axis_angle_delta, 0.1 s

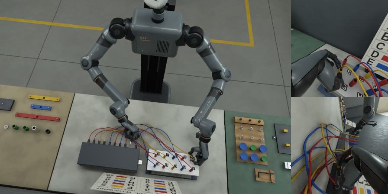R 620 -72 53, 71 0 -70, 13 98 14, 2, tips 17 31 108, 25 56 109, 6 45 64, -14 43 56. L 707 293 115, 40 -59 -70, -73 -66 14, 2, tips 17 -32 108, 25 -56 109, 6 -45 64, -14 -43 57. Base. Camera 965 22 1394, -44 -3 -90, -12 99 3

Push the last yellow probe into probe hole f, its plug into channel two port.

right position: 0.4 0.0 -1.5; gripper: 0.0; thumb: 0.2 0.4 -0.2; index: 0.0 -0.5 -0.3; middle: 0.0 0.0 0.1; ring: 0.0 -0.1 0.1
left position: 0.0 0.0 -0.1; gripper: 0.0; thumb: 0.1 -0.4 -0.1; index: 0.0 0.5 -0.3; middle: 0.0 0.0 -0.1; ring: 0.0 0.0 0.0
base: 0.0 0.0 0.0
